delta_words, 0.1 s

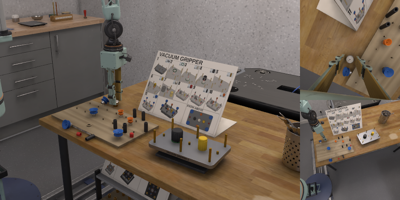R -168 606 1540, 0 100 0, -35 0 -94, 47. Base. Camera 650, 0 37 93, 100 0 0

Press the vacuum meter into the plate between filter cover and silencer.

R down 6 away 1 tipaway 0 B500500500
